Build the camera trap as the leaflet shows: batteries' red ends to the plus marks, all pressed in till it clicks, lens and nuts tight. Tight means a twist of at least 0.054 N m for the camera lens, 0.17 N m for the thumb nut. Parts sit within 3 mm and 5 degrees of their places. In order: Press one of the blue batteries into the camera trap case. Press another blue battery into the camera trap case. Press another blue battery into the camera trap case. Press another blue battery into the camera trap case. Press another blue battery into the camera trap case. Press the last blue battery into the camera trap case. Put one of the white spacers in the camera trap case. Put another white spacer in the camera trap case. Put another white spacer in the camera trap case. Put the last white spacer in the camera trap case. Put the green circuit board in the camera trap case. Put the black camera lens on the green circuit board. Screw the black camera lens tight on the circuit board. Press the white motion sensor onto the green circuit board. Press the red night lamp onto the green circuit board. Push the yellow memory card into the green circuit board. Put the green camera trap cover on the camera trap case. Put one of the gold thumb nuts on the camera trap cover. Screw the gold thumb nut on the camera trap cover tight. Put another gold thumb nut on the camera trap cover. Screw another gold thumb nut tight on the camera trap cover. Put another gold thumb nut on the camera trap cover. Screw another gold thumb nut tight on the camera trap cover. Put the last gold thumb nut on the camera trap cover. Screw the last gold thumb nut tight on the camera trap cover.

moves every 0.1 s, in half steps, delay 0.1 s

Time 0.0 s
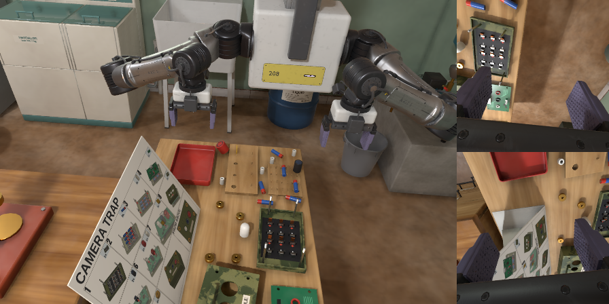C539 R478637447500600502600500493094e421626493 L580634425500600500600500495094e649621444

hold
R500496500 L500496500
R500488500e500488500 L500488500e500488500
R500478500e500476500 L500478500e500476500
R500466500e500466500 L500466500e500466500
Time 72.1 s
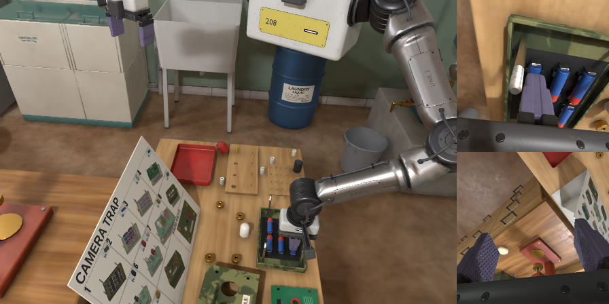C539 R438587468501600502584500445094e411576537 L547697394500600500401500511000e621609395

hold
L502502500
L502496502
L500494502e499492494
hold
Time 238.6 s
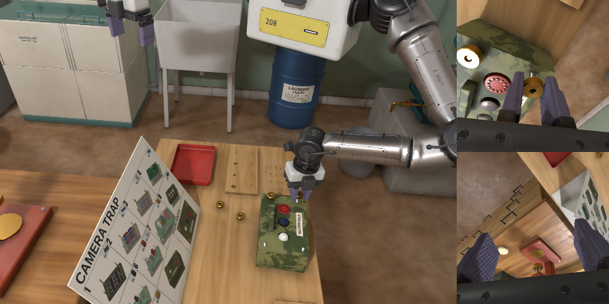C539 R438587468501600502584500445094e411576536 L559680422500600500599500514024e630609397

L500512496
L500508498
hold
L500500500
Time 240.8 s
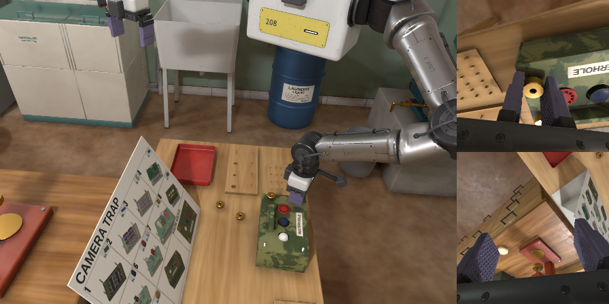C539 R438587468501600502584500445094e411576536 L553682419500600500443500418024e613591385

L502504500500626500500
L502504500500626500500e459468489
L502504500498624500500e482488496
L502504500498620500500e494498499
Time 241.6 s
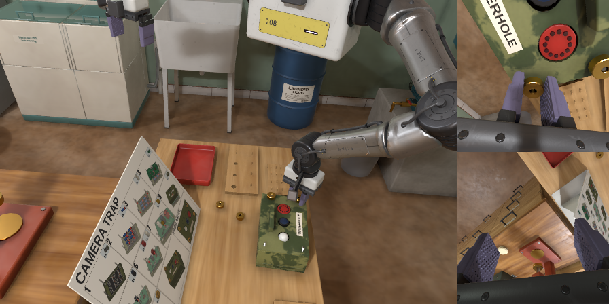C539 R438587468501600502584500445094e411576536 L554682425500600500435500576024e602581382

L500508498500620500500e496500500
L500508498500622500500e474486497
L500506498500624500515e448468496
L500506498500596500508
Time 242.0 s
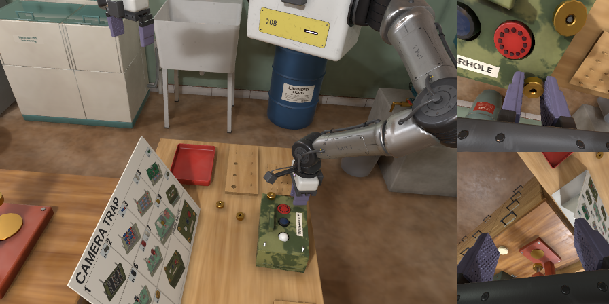C539 R438587468501600502584500445094e411576536 L556682425500600500515500599024e597577381

L500506500500548500500
hold
hold
hold
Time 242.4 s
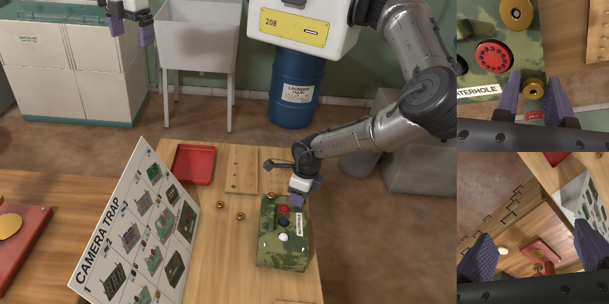C539 R438587468501600502584500445094e411576536 L557683425500600500545500589032e593576381

hold
hold
L498500504500452500500e571554509
L496500503500402500500e622594521
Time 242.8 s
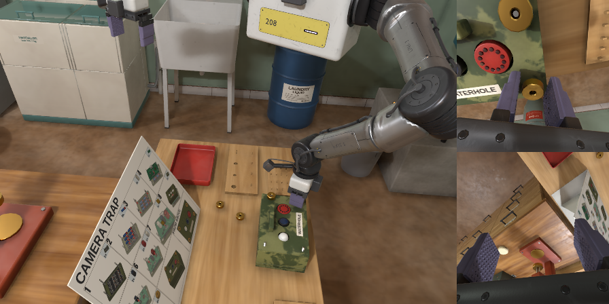C539 R438587468501600502584500445094e411576536 L557683425500600500543500590032e593576381

L506502501500374498500
L502500496498372500500
L497500496498372500500
L500500500500374500500
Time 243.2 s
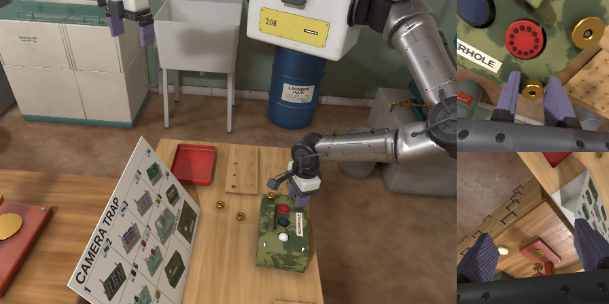C539 R438587468501600502584500445094e411576536 L553683425500600500450501586032e615593386

L502502502500372500500
L500500500500372502500
L498500498500372502500
L500500500500374500500
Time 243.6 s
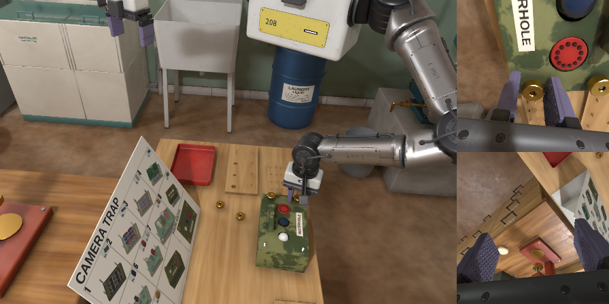C539 R438587468501600502584500445094e411576536 L552683423500600500403500525032e621599390

L500502500500374500500
L500502500500374500500
L500500500500374500500
L500500500500374500500e517528524
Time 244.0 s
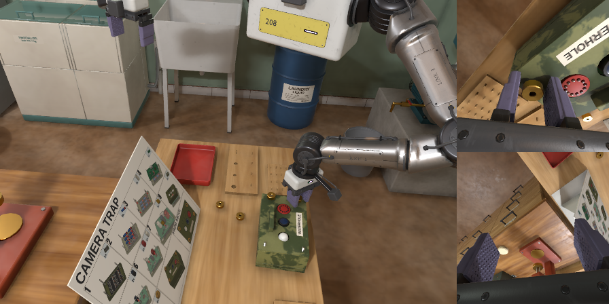C539 R438587468501600502584500445094e411576536 L553683419500600501427500431032e628608397

L500500500500374500500
L500500498500374500500
L500500500500372500500
L500500502500372500500
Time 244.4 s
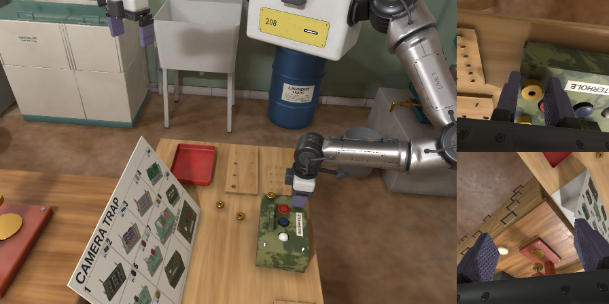C539 R438587468501600502584500445094e411576537 L556683418500600500509500400032e632614402

L500500502500374500500e513530528
L500502500500374500500
L500502500500374500500
L500502500500374500500
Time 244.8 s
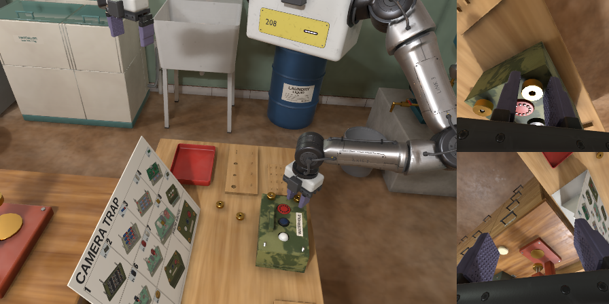C539 R438587468501600502584500445094e411576536 L559683420500600500583501444032e635621409

L500500500500374500500
L500500498500372500491e507532539
L500500500500374500500
L500500500500382500485
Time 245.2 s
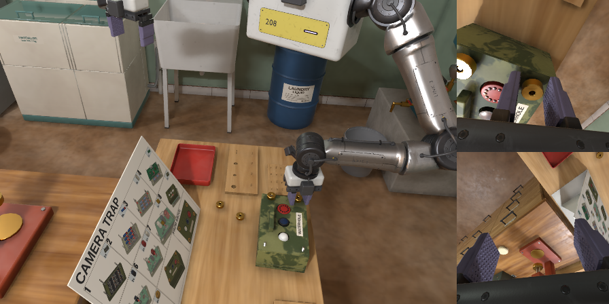C539 R438587468501600502583500445094e411576536 L559683423500600500595500530027e637628417

L500500502500424500500
L500500502500468500500
hold
L498500502500508500492
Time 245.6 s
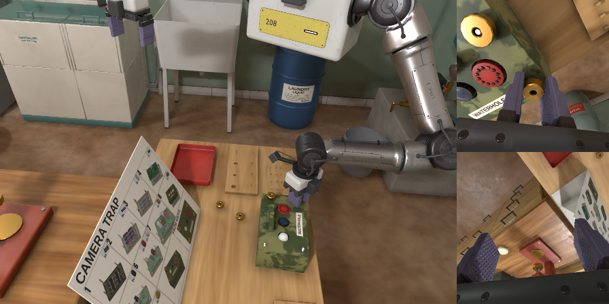C539 R438587468501600502584500445094e411576536 L558683424500600500579500561024e637631421

L498500502500552500500e497480473
L498500502500598500500
L498500502500622500500
L498500502500628500500
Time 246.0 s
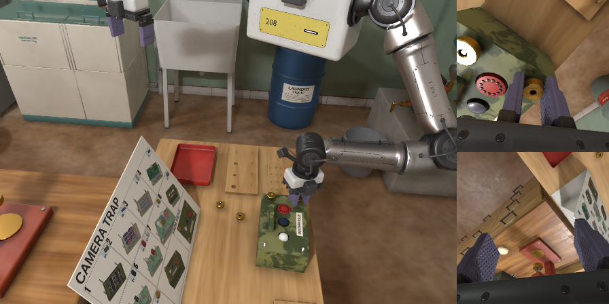C539 R438587468501600502584500445094e411576536 L559683422499600500600501510024e636626415

L500500502500626500500
L500500502500626500500e489464458
L502500502500628500500
L502500502500628500500
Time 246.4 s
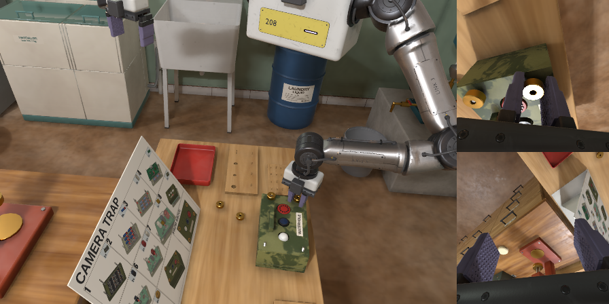C539 R438587468501600502584500445094e411576536 L558683419499600500570501428024e634619407

L502500502500626500500
L502500500500626500500e484466466
L504500500500626498500
L504500500498628498500
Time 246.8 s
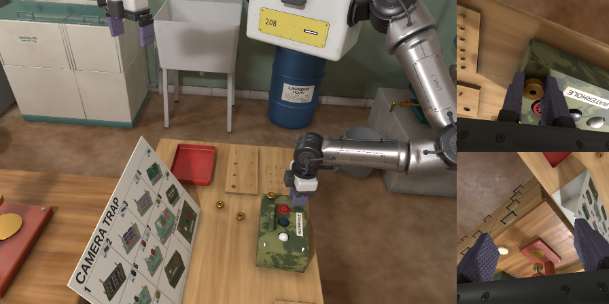C539 R438587468501600502584500445094e411576536 L555683419500600501488501401024e631613400

L504500498498628500500
L504500498500626500500
L504500497500626500500e477462471
L502500496498628500500
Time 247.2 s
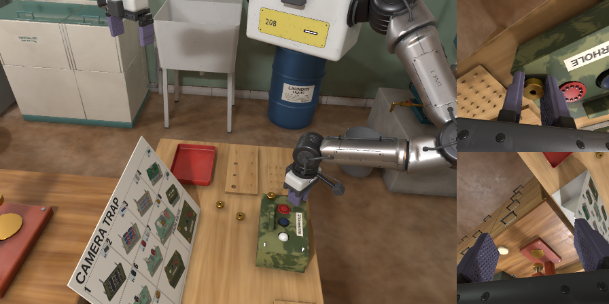C539 R438587468501600502583500445094e411576536 L553683420500600501414500448024e627606395

L502502496498626500500
L502502496498626500500
L500502496498626500500
L500502496500626500500
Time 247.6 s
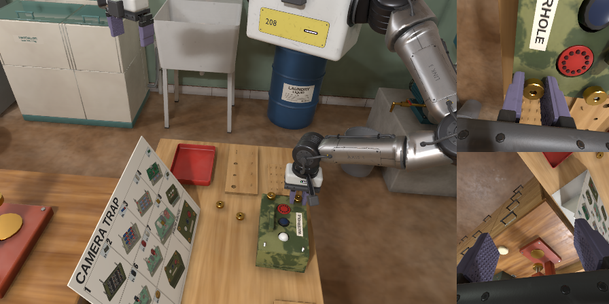C539 R438587468501600502584500445094e411576536 L553683423500600500406500534024e621599390

L500502496500626500500
L498502496498628500500e459458475
L498502498498628502500
L498500498500628502500
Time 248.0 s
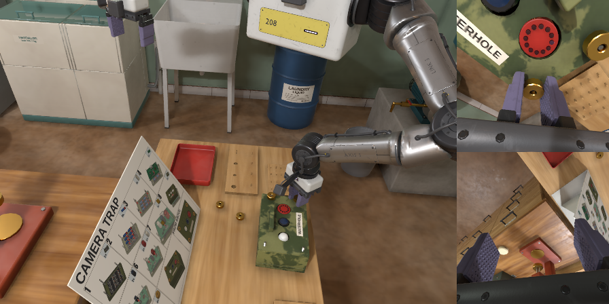C539 R438587468501600502584500445094e411576536 L555683425500600500469500595024e614591385

L498500498500626500500
L498500500500618500515
L498500500500578500508
hold
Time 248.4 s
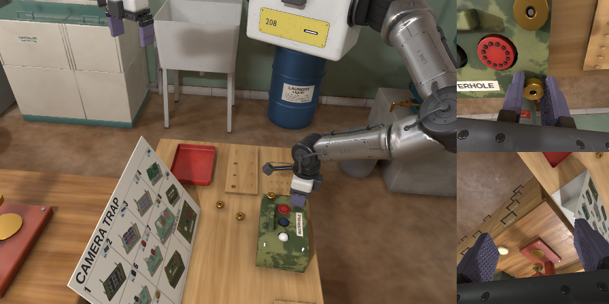C539 R438587468501600502584500445094e411576536 L557683425500600500543500590024e604583382

hold
L498500500500500500500
hold
hold
hold
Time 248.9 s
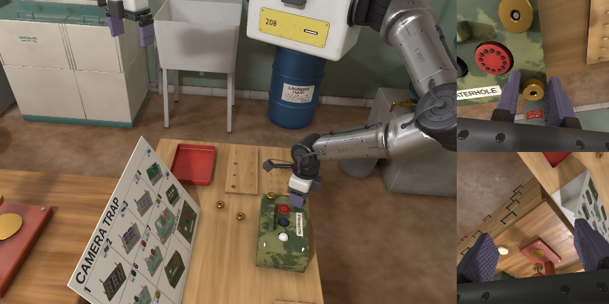C539 R438587468501600502584500445094e411576536 L557683425500600500546500589032e604583382

L500500502500450500500
L500500502500400500500
L502502502500374500500
L500500500500374500500
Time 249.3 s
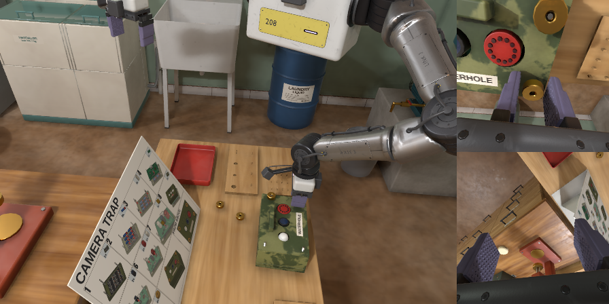C539 R438587468501600502584500445094e411576536 L555683425500600500492500600032e611589384

L498500498500374500500
L500500498500372500500
L502502500498372500500
L500500502498374500500
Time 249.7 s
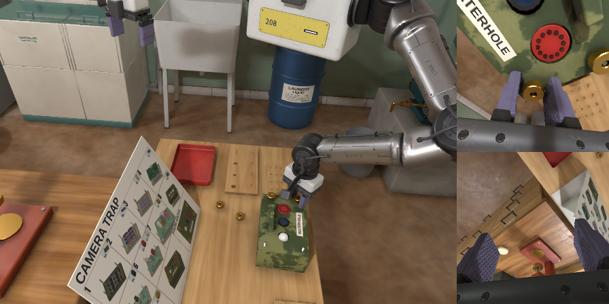C539 R438587468501600502584500445094e411576536 L553683424501600500417500555032e620598389

L498500502500374500500
L498500500500374500500
L500500498500372500500e523530523
L500500500498372500500
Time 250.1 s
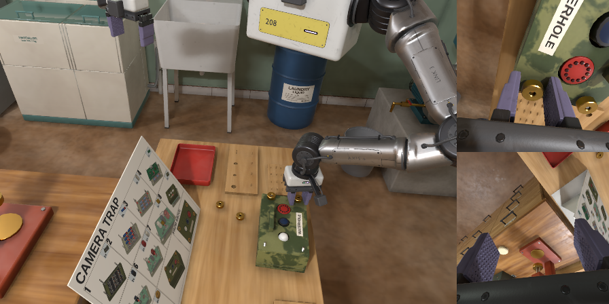C539 R438587468501600502584500445094e411576536 L552683421501600501405501470032e626605394

L500500500498374500500
L500502502500374500500
L500502500500374502500
L500500500500372500500e517528526
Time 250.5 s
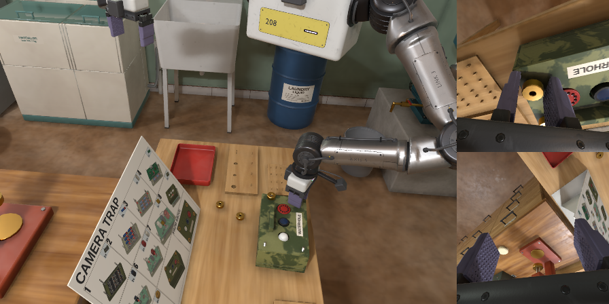C539 R438587468501600502584500445094e411576536 L554683419500600500464501407032e630612399

L500500500500372500500
L500500500500374500500
L502502500500374500500
L500500500500374500500
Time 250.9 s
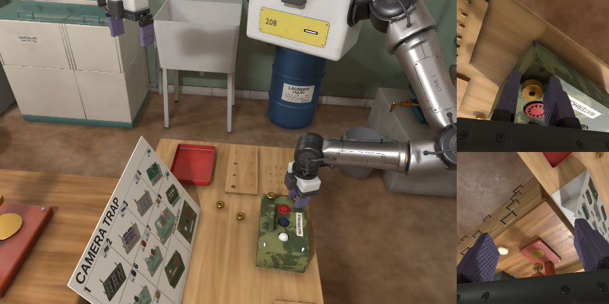C539 R438587468501600502584500445094e411576536 L557683419500600501541501409032e633616404

L500500500500372500500e510530531
L500500502500374500491
L500500500498374500500
L500502500498382500486
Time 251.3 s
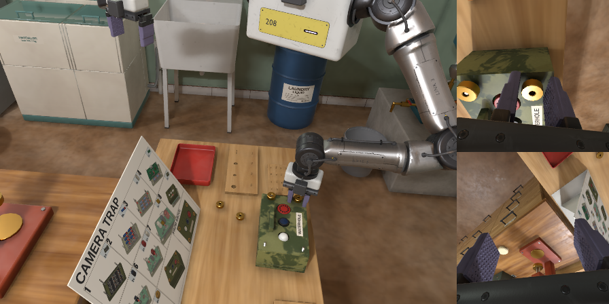C539 R438587468501600502584500445094e411576536 L559683421500600500599500486032e636624413

L500502500500424500500
L500500500500470500500
L500500500
L500500500500508500500
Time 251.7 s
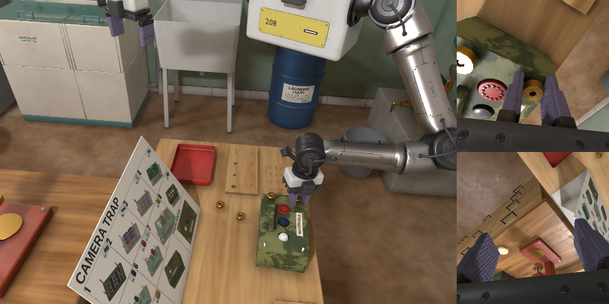C539 R438587468501600502584500445094e411576536 L559683423500600500598500520024e637628417

L500500500500550500492e497480477
L502500500500596500500
L500500500500622500500
L500500500500626500500
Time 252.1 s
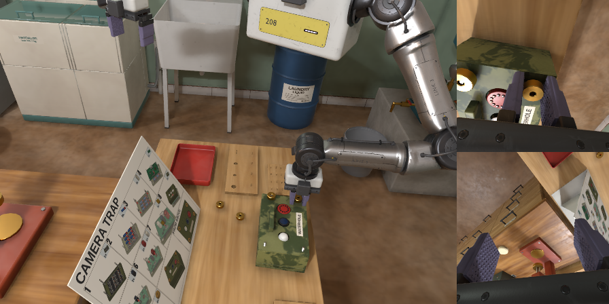C539 R438587468501600502583500445094e411576537 L559683421500600500594500466024e636623411

L500500500500628500500
L500500500500628500500e486466462
L500500500500628500500
L500500500500626500500
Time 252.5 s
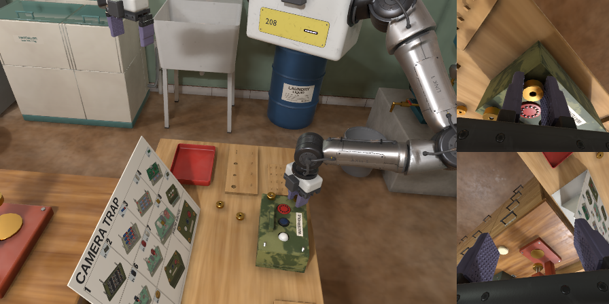C539 R438587468501600502584500445094e411576536 L557683419500600500531500405024e633616404

L500500500500626500500
L500500500500626500500e482466468
L500500500500628500500
L500500500500628500500
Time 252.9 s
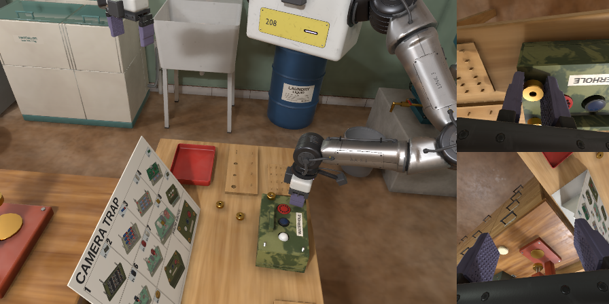C539 R438587468501600502584500445094e411576536 L554683419500600500445500416024e629610398

L500500500500626500500
L500500500500626500500
L500502500500626500500e473464473
L500502498500626500500
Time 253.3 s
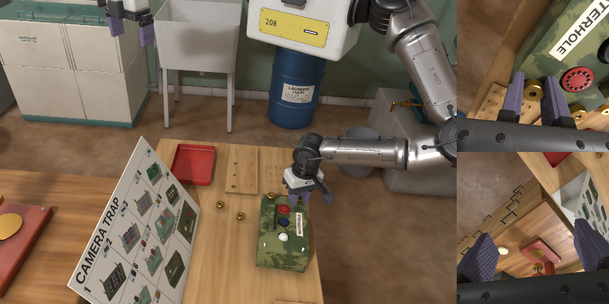C539 R438587468501600502584500445094e411576536 L552683422500600500400500490024e624603392

L500500498500626500500
L500500498500628500500
L500500498500628500500
L500500498500628500500
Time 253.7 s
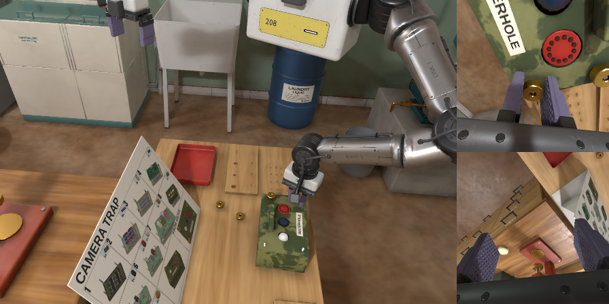C539 R438587468501600502584500445094e411576536 L553683424500600500431500572024e618596388

L500498498500626500500e456456477
L498498498500626500500
L498498500500628500500
L500498498500618500515
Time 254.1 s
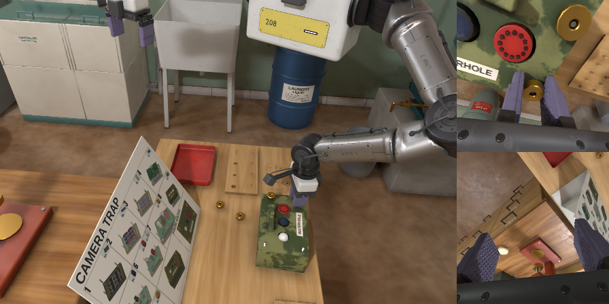C539 R438587468501600502584500445094e411576536 L556683425500600500513500599024e608587383

L500498498500576500507
L500498498500532500500
hold
hold
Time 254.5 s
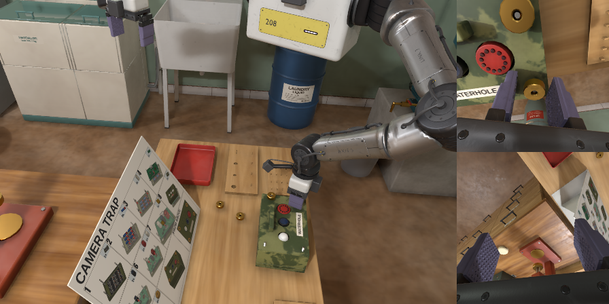C539 R438587468501600502584500445094e411576536 L557683425500600500546500589031e604583382

L498500502
hold
hold
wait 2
L500500500500450500500
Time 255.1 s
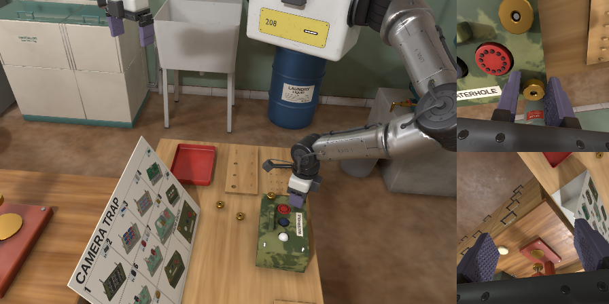C539 R438587468501600502584500445094e411576536 L557683425500600500546500589031e604583382

L500502500500400500500
L502502502500374500500
L502500500500372500500
L500500500500374500500
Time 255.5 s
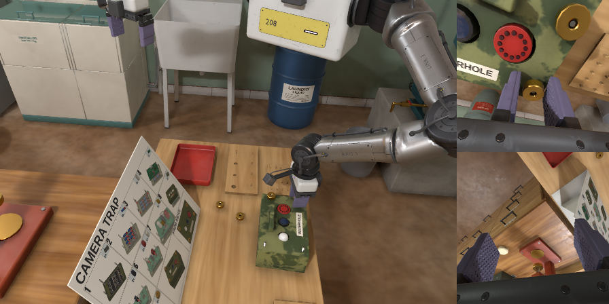C539 R438587468501600502584500445094e411576536 L554683425500600500470500595031e614592385

L500500500500374500500
L500500500498374500500
L498500500498374500500
L500502500500374500500
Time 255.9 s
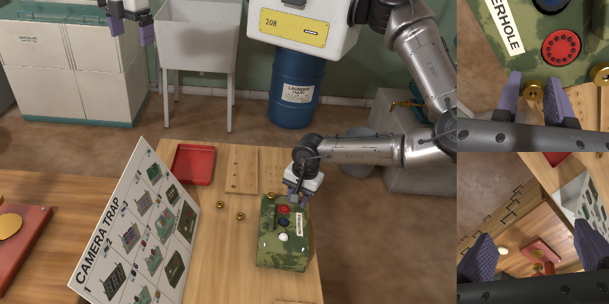C539 R438587468501600502584500445094e411576536 L552683423501600500407501536031e621600390

L500502500500374500500
L502500500500372500500e525530523
L500500500500372500500
L500500500498374500500
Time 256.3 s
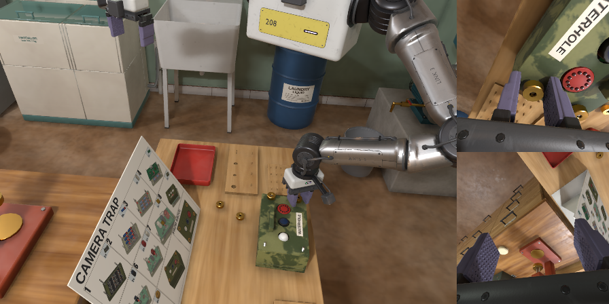C539 R438587468501600502584500445094e411576536 L553683420501600501414501449031e627606395

L500500500498374500500
L500500502500372500500
L500502500500372502500e517528526
L500502500500374500500
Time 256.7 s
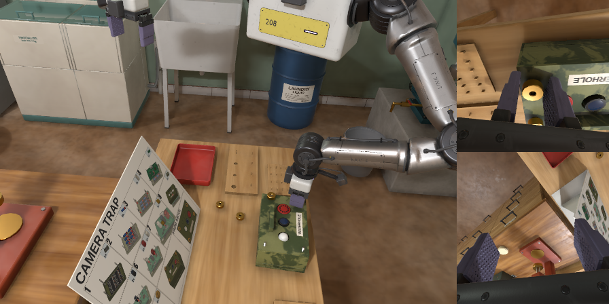C539 R438587468501600502584500445094e411576536 L555683418500600501486501401031e631613401

L500502500500374500500
L500500502500374500500
L502500502500374500500
L500500500500372500500
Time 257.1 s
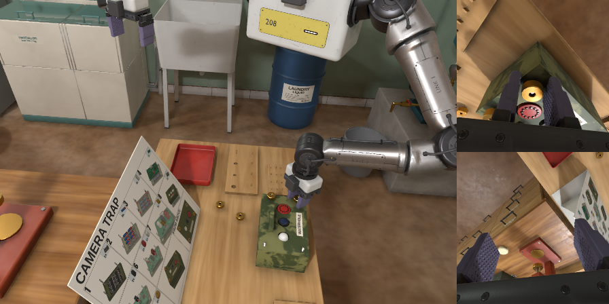C539 R438587468501600502584500445094e411576536 L558683420500600500568501427031e635620407

L500500500500372500492e510530535
L498500500500374500500
L500500500500382500486
L502500500500424500500
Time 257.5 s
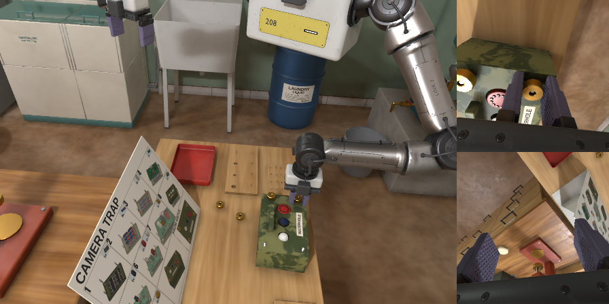C539 R438587468501600502583500445094e411576536 L559683422499600501600501507023e637626415

L502500500498468500500
hold
L502500500500510500494
L500500500500552500500
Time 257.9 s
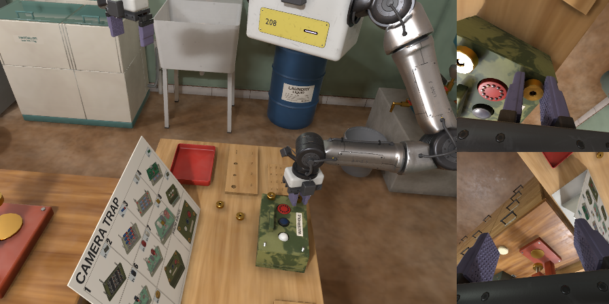C539 R438587468501600502584500445094e411576536 L559683423499600500598501519023e637627417

L500500500500596500500e492470463
L500500500500622500500
L502500500500626500500
L502498500500628500500
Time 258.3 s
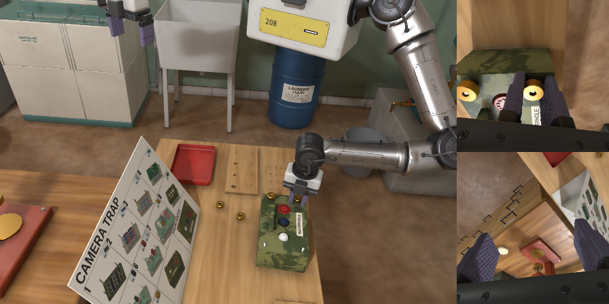C539 R438587468501600502584500445094e411576536 L559683420500600500584501446023e635621409

L500498500500628500500e486464462
L500500500500628500500
L502500500500626500500
L502500500500626500500
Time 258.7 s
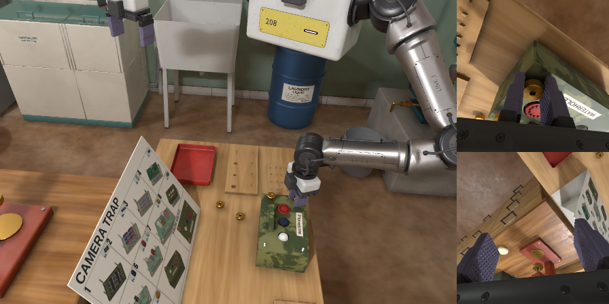C539 R438587468501600502584500445094e411576536 L556683419500600501510501400023e632615402

L502500500500628500500
L502500500500628500500e480464467
L502500500500628500500
L502500500500626500500
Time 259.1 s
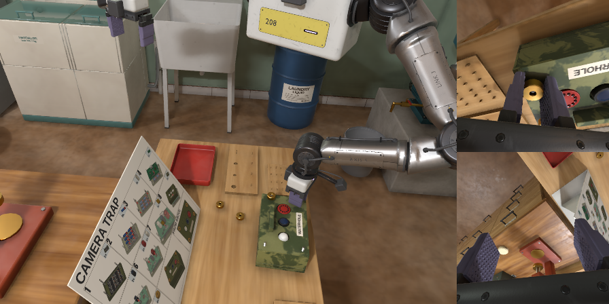C539 R438587468501600502584500445094e411576536 L553683420500600501428501430023e628608396

L502500500500626500500
L502500500500626500500
L500500500500628500500
L500500500500628500500e467462472
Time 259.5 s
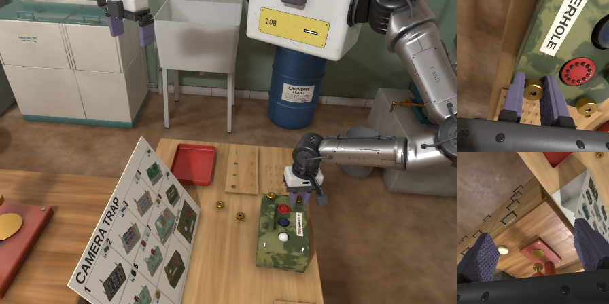C539 R438587468501600502584500445094e411576536 L552683422501600500400501501023e625603393

L500500500500628500500
L500500500500626500500
L500500500500626500500
L500500498500626500500
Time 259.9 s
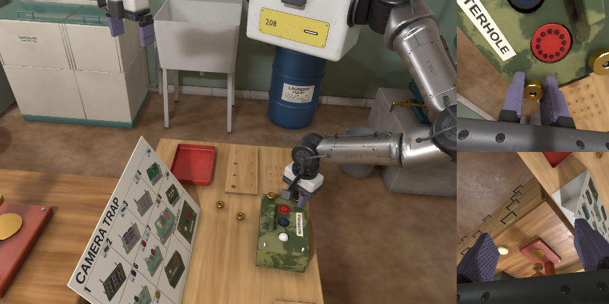C539 R438587468501600502584500445094e411576536 L554683425500600500448500585023e616594387

L500500498500628500500
L500500500500628500500e446452479
L498500500500618500515
L498500500500576500509
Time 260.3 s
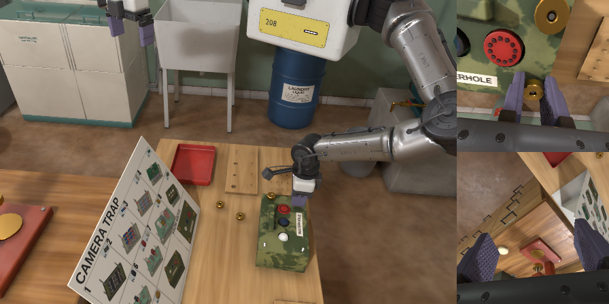C539 R438587468501600502583500445094e411576536 L556683425500600500524500597023e609587384

L500498500500530500500
L500498500500506500500
hold
hold
